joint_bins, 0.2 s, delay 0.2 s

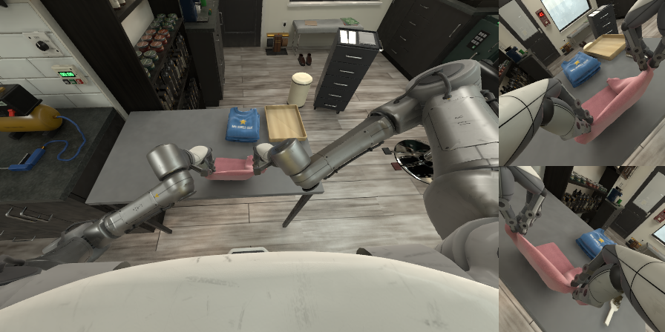R joints 76 49 -113 137 12 -68 115, 467 -57 133, -2 9 -100, 96 29 0, 0, tips 17 40 135, 29 55 136, 7 57 136, -11 52 132. L joints 17 37 -45 139 14 -89 53, 468 130 134, -2 -9 -100, -97 25 0, 0, tips 17 -42 135, 29 -51 135, 7 -54 137, -11 -51 132. Torso joints 818. Base. Camera 125 -3 683, 54 -3 -84, -5 -100 0

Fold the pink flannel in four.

130 130 129 129 131 129 127 0 128 128 128 128 128 128 128 128 128 128 128 128 131 128 130 128 132 125 128 0 128 128 128 128 128 128 128 128 128 128 128 128 128 128 128 128
